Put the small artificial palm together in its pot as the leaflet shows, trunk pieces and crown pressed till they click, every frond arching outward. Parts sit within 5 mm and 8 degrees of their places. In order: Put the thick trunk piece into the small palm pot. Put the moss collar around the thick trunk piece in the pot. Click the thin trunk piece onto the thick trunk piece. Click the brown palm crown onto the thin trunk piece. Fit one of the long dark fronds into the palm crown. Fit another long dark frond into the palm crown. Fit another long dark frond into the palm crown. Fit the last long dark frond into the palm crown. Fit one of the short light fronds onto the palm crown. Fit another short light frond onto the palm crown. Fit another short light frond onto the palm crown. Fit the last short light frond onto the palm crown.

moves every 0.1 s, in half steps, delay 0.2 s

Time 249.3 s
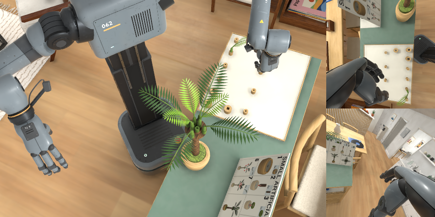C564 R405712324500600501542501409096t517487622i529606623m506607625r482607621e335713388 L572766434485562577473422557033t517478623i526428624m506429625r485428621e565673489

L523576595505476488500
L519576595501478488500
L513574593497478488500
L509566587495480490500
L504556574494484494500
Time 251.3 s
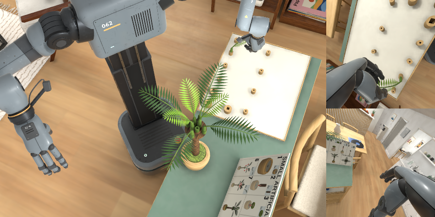C564 R405712324500600501542501409096t517487622i529606623m506607625r482607621e335713388 L572813488467564569444427540021t517471623i525433624m506434624r486433621e564679494

Lt500503501i500499501
Lm500498501
Lt500500501i500503500m500502501r500503500
Lt500496500i499506499m500505500r500505500
Li499506500m500505500r500505500
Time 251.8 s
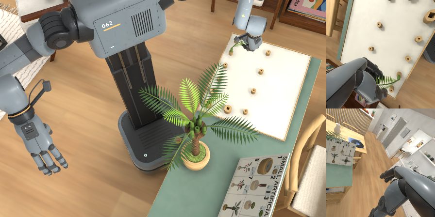C564 R405712324500600501542501409096t517487622i529606623m506607625r482607621e335713388 L570815491467564569444428541022t517472623i525434625m506434624r486433621e565680494

Lt500495500i499506500m500506500r500505500
Li500504500m500505500r500505500
Lt500497501i499506500m500506500r500505500
Lt500496500i499506500m500506500r500506500
Lt500495500i499506500m500506500r500506500
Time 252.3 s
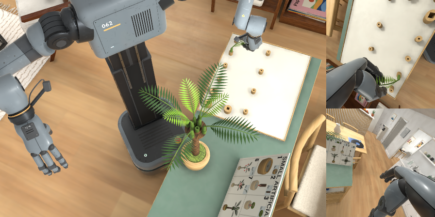C564 R405712324500600501542501409096t517487622i529606623m506607625r482607621e335713388 L570815491467564569444428541009t517467623i525442625m506441625r486440621e565680494

Lt500494500m500505500r500505500
Lt500498499m500501499r500505500
Lt501487495i499509496m500503498r501506500
Lt503476489i499515493m500506496
Lt504469484i498519490m500508495
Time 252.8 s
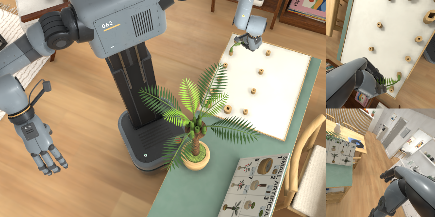C564 R405712324500600501542501409096t517487622i529606623m506607625r482607621e335713388 L570815491467564569444428541000t517464624i524446626m506448625r487448621e565680494

Lt504470486r500506497
L500498500i498520491m500508496
L500496500r501507496
L500494498t504471486r500506497
L500494498
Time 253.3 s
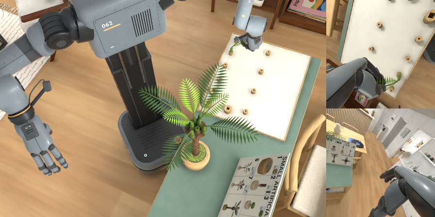C564 R405712324500600501542501409096t517487622i529606623m506607625r482607621e335713388 L570815491467564569444428541000t517461623i524447625m506449623r487451622e565680494

L502494500
L502492500
L500492500
L500490500
L502490500
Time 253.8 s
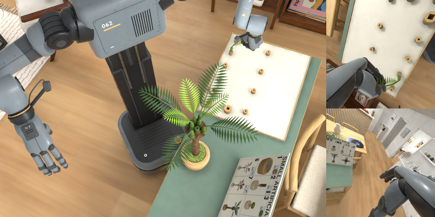C564 R405712324500600501542501409096t517487622i529606623m506607625r482607621e335713388 L571813490467564569444428541000t517461623i524448625m506449624r487452621e564678494

L502490500
L500490500
L500490500
L502490502
L502490502i498520490m500506497
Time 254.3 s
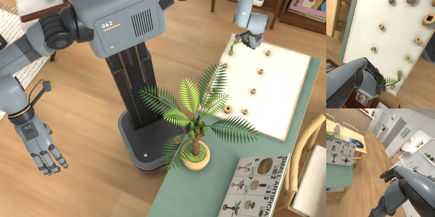C564 R405712324500600501542501409096t517487622i529606623m506607625r482607621e335713388 L571811490467564569444428541000t517461623i524448625m506449624r487452621e563676494

L500488500
L500490498
L500494498
hold
hold
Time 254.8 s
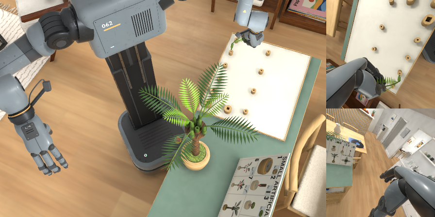C564 R405712324500600501542501409096t517487622i529606623m506607625r482607621e335713388 L571808491467564569444428541000t517461623i524448625m506449624r487452621e562673495

hold
L500486498502498500500
L502470492504498500500
L503460474510500501500
L503456452514502501500
L502448424514506503500
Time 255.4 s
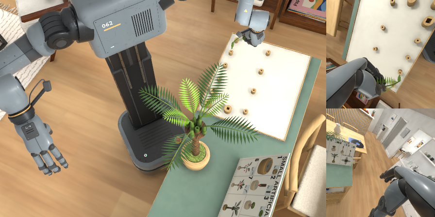C564 R406712324500600501542501409096t517487622i529606623m506607625r482607621e335713388 L571804490466563570444427539000t517461623i524448625m506449624r487452621e561671495

L504442402512508505500
L500442390508510506500
L496442386504512506500
L494442388500514506500
L494440389498514506500
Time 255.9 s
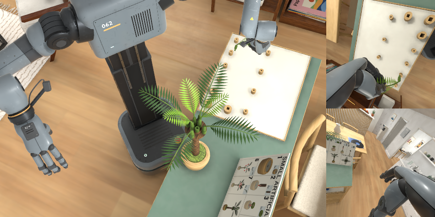C564 R405712324500600501542501409096t517487622i529606623m506607625r482607621e335713388 L572790469469555577448422535000t517461623i524448625m506449624r487452621e562671493

L494438393498514504500
L494436397498516504500
L494430397496516504500e518520463
L494424395494516502500
L492422397494516500500
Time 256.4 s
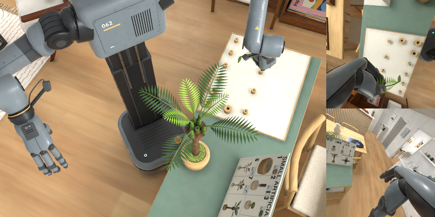C564 R405712324500600501542501409096t517487622i529606623m506607625r482607621e335713388 L571773439478555580457421543000t517461623i524448625m506449624r487452621e567678487

L485422403494518500500
L481420405492518500500
L479418405490516497500
L479416409490516495500
L477416413490518495500e506504436
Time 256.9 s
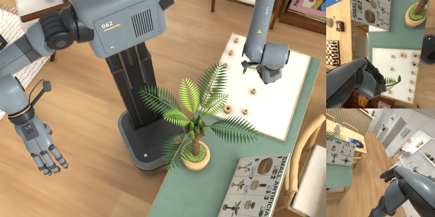C564 R405712324500600501542501409096t517487622i529606623m506607625r482607621e335713388 L569752412491561579465424554000t517461623i524448625m506449624r487452621e571682474

L473414416490518495500e502498434
L468412420490516493500e498496432
L462412420488516493500e490476427
L461410418488516491500e482450429
L456410419486516491500e474436432
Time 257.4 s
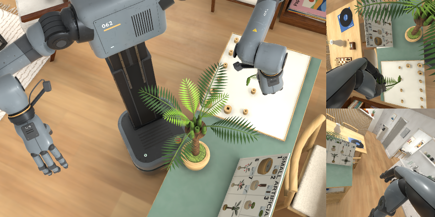C564 R405712324500600501542501409096t517487622i529606623m506607625r482607621e335713388 L563729388506568573471431566000t517461623i524448625m506449624r487452621e573683456

L452412421486516491500e467436438
L448420423484514491500e463444438
L442426421484514491500e459450440
L437438416484512493500e456462435
L429452414484512497500e452476429
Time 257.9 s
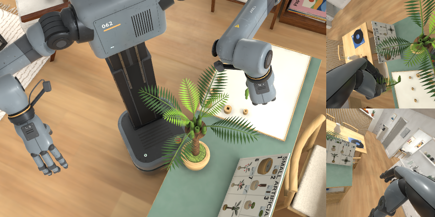C564 R405712324500600501542501409096t517487622i529606623m506607625r482607621e335713388 L551705365522575562476442578000t517461623i524448625m506449624r487452621e565668438

L418476421488510503500e452490431
L414502435496508508500e452500433
L412530459509508511500m500505498r500507496e453506439
L417554483523508511500e453500449
L436566502531506510500e458506458
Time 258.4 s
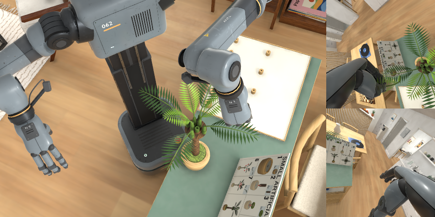C564 R405712324500600501542501409096t517487622i529606623m506607625r482607621e335713388 L531696343528581552484451585000t517461623i524448625m506449624r487452621e552662419

L457568514532506506500e468512466
L477558513522504503500r500505497e479506481
L492542506e491502489
L498522502502500500500
hold
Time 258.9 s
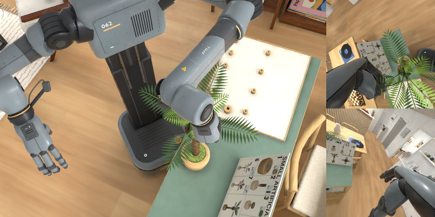C564 R405712324500600501542501409096t517487622i529606623m506607625r482607621e335713388 L515711343526568569493430571000t517461623i524448625m506449624r487452621e542664408

hold
hold
L490506493498498502500
L481514489496496502500
L484518491496496502500
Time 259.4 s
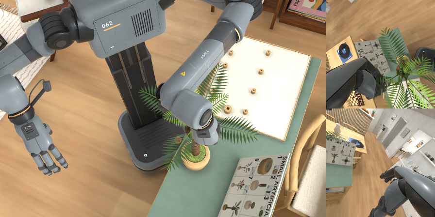C564 R405712324500600501542501409096t517487622i529606623m506607625r482607621e335713388 L515714343526567569493430571000t517461623i524448625m506449624r487452621e541664407

L494518498
L500510502
hold
L500500502
hold
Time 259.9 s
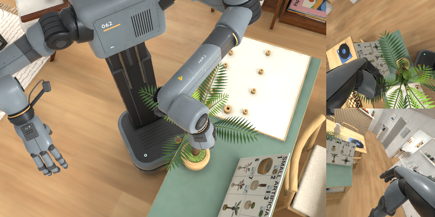C564 R405712324500600501542501409096t517487622i529606623m506607625r482607621e335713388 L512718342524569569492431572000t517461623i524448625m506449624r487452621e541666406

hold
hold
L500502500
L500506500502500500500
L500510500
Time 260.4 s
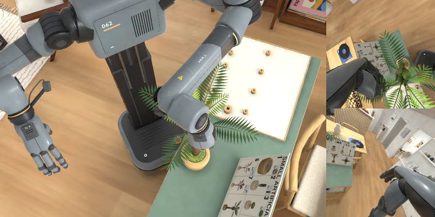C564 R405712324500600501542501409096t517487622i529606623m506607625r482607621e335713388 L512718342524569568492431572000t517461623i524448625m506449624r487452621e541666406

L500512502
L500512502
L500510500
L500510500
L502512500
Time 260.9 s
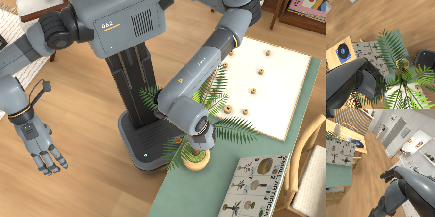C564 R405712324500600501542501409096t517487622i529606623m506607625r482607621e335713388 L512721342524568569492431571000t517461623i524448625m506449624r487452621e541667406

L502512502
L500510502
L500510502
L500512502
L500510500
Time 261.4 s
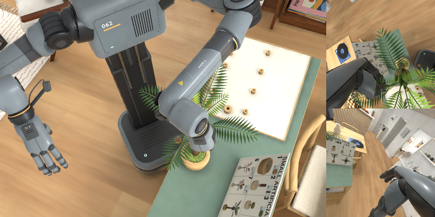C564 R405712324500600501542501409096t517487622i529606623m506607625r482607621e335713388 L512724342524568569492431571000t517461623i524448625m506449624r487452621e542668405

Lt504471486i498521489r500504498
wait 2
Lt502485495i499511496m500502499r500502499
L500500502t500499500i500500501m500501500r500501500
Lt500501500i500499500m500499500r500499500
Lt500501500i500498500m500498500r500498500
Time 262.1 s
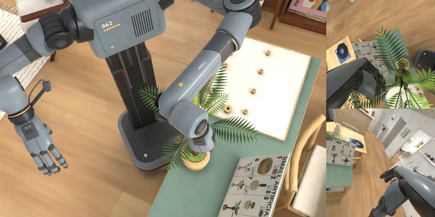C564 R405712324500600501542501409096t517487622i529606623m506607625r482607621e335713388 L512725342524568569492431572000t517462623i524448625m506449624r487452621e542669405

Lt500501499i500495500m500497499r500497500
Lt500501499i501495500m500497500r500497500
Lt500507499i501486499m500490500r499489500
Lt500512500i502481499m500487501r499484501
Lt500509500i501486498r499487500
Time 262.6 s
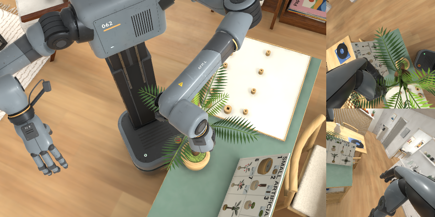C564 R405712324500600501542501409096t517487622i529606623m506607625r482607621e335713388 L512725342524568569492431571003t517466623i524447626m506446624r487449621e542669405

Lt500502500i501494499
L500496498t500499500m500497500r500497499
L495484484t500505500i500496500m500493500r499492500
L488472469t500511500i501490500m500488500r499488500
L480462457t500516500i501485500m500484500r499484500
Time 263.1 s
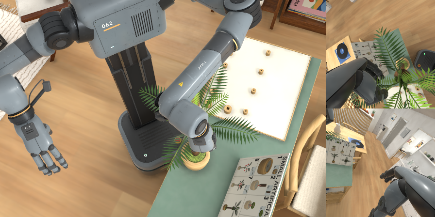C564 R405712324500600501542501409096t517487622i529606623m506607625r482607621e335713388 L512725342524568569492431571025t517474623i525432624m506433625r486434621e542669405

L479452451t500514500i501486500m500486500r499486500
L481446455
L484440465e437482480
L491428481r500499500e447474489
L498416494e456472496
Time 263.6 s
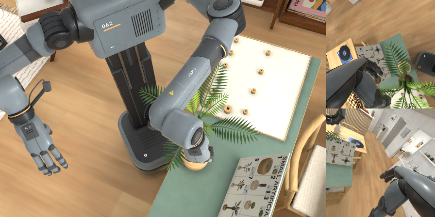C564 R405712324500600501542501409096t517487622i529606623m506607625r482607621e335713388 L508714331524568569492430571060t517491623i527415625m506415625r484415621e528668398

L502416500
L502422500
L500440500
L500460500
L500480500
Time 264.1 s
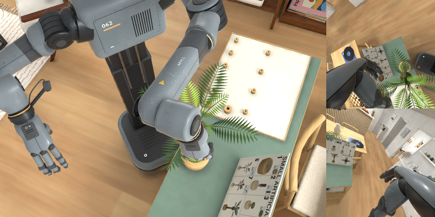C564 R405712324500600501542501409096t517487622i529606623m506607625r482607621e335713388 L507693328524569569492431572062t517493623i527414624m506414625r484414621e515661396

L502494500
hold
hold
hold
hold
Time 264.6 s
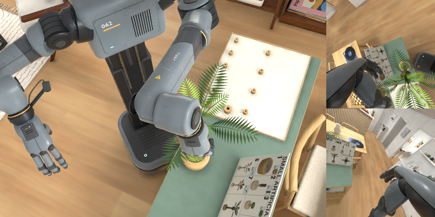C564 R405712324500600501542501409096t517487622i529606623m506607625r482607621e335713388 L507687328524568569492431572062t517493623i527414624m506414625r484414621e511660396

hold
hold
hold
hold
hold
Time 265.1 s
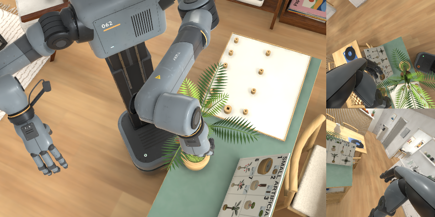C564 R405712324500600501542501409096t517487622i529606623m506607625r482607621e335713388 L507687328524568569492431571062t517493623i527414624m506414625r484414621e511660396

hold
hold
hold
hold
hold
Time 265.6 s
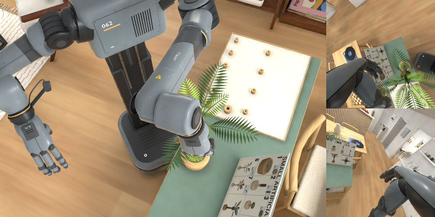C564 R405712324500600501542501409096t517487622i529606623m506607625r482607621e335713388 L507687328524568569492431571062t517493623i527414624m506414625r484414621e511660396

hold
hold
hold
hold
hold
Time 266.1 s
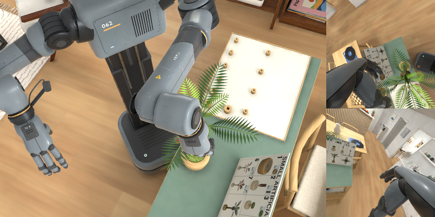C564 R405712324500600501542501409096t517487622i529606623m506607625r482607621e335713388 L507687328524568569492431571062t517493623i527414624m506414625r484414621e511660396

done
